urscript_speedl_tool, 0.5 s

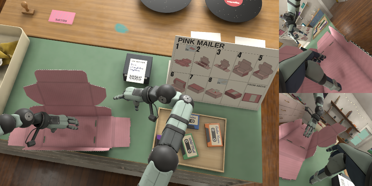R -48 982 363, -33 94 -6, -88 -28 37, 61, tips 12 -10 103, 13 89 104, 5 37 62, -8 34 55. L -305 1059 277, 2 100 0, -98 2 -18, 81, tips 12 10 103, 17 -86 105, 3 -90 105, -11 -90 103. Base. Camera 1100, 1 92 38, 100 -1 0

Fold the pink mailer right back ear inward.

speedl(in_tool([-0.029, -0.009, 0.075, 0.05, -0.27, -0.08]), a=5) # right
rq_move(63) # right
set_thumb([0.000, 0.000, 0.000]) # right
set_index([0.000, 0.000, 0.000]) # right
set_middle([0.000, 0.000, 0.000]) # right
set_ring([0.000, 0.000, 0.000]) # right
speedl(in_tool([-0.003, 0.002, 0.023, -0.03, 0.00, 0.14]), a=5) # left
rq_move(0) # left
set_thumb([0.000, 0.000, 0.000]) # left
set_index([0.000, 0.000, 0.000]) # left
set_middle([0.000, 0.000, 0.000]) # left
set_ring([0.000, 0.000, 0.000]) # left
set_base([0.000, 0.000, 0.000])
